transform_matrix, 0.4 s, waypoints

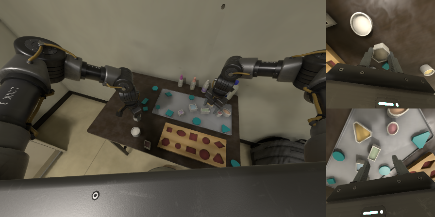R 510 -313 90, -1 0 -100, -83 -56 1, 64. L 489 139 66, 0 0 -100, 82 57 0, 43. Base. Camera 121 -4 687, 56 -3 -83, -5 -100 0
right matrix: 0.555 -0.832 -0.007 0.510 -0.832 -0.555 0.001 -0.313 -0.005 0.006 -1.000 0.090; gripper: 0.064
left matrix: -0.567 0.824 0.001 0.489 0.824 0.567 0.002 0.139 0.001 0.002 -1.000 0.066; gripper: 0.043
base: 0.000 0.000 0.000

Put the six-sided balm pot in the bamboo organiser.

right matrix: 0.380 -0.925 0.001 0.568 -0.925 -0.380 0.004 -0.348 -0.004 -0.003 -1.000 0.067
left matrix: -0.157 0.988 0.002 0.418 0.988 0.157 0.001 0.060 0.001 0.002 -1.000 0.070; gripper: 0.035
